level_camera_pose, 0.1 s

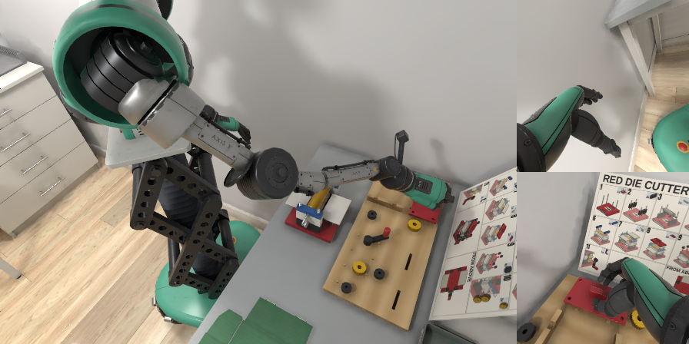R 407 737 578, 36 86 37, 85 -14 -51, 33, tips 15 22 124, 24 70 125, 6 71 125, -10 41 66, -21 39 59. L -176 835 954, 0 100 0, -97 0 -24, 96, tips 15 12 123, 21 -106 124, 4 -106 125, -13 -107 122, -28 -104 102. Base. Camera 1579, -7 72 69, 100 9 0
R602684394536586537585486449033t500500500i500500500m500500500r500500500l500500500 L456709489500600500403500476096t500500500i500500500m500500500r500500500l500500500 B500500500

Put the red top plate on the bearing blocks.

R602687395536586537585486449031t500501500i500498500m501498499r500500499
